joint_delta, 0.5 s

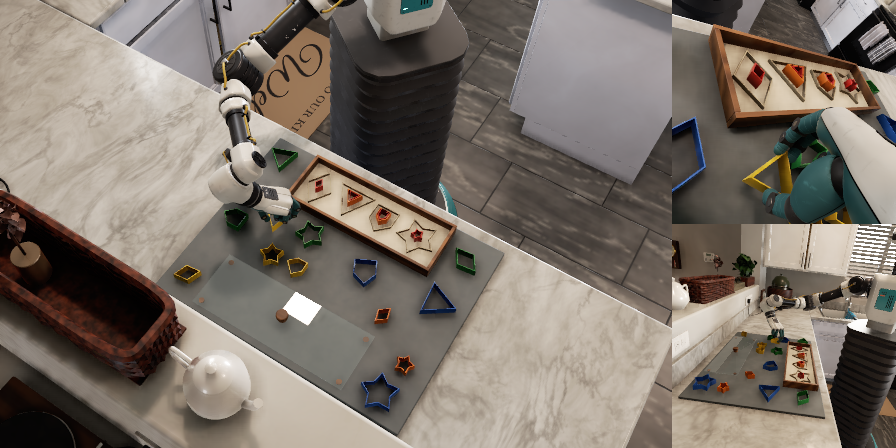R joints 11 59 83 95 -97 -87, 365 -473 62, 0 0 -100, 8 100 0, 36, tips 15 22 124, 24 73 125, 6 73 125, -9 40 61, -21 40 55. Torso joints 454. Base. Camera 1363 -679 1642, -50 18 -85, 33 94 1

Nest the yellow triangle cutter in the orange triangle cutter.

R395562687551647671485t501510498i499494499m500495499r500500496l500501497 B500500500
